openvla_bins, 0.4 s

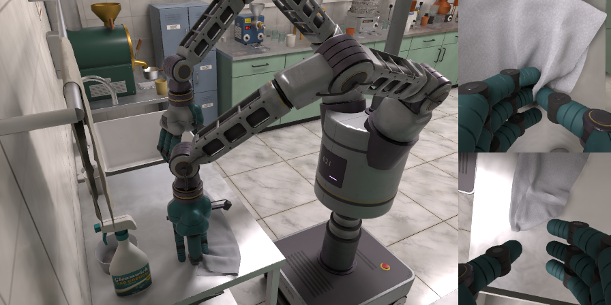R -160 28 1231, 1 85 52, -76 34 -55, 38, tips 0 -35 232, 37 31 234, 0 31 234, -37 32 234. L -112 318 1031, 0 86 51, 24 50 -83, 0, tips 0 17 231, 37 -4 232, 0 -11 235, -37 1 232. Camera 1695, 0 -86 -52

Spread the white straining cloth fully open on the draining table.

128 128 128 128 128 128 48 128 128 128 128 128 128 128 128 128 128 128 128 128 120 124 128 128 128 0 128 128 128 128 128 128 128 128 128 128 128 128
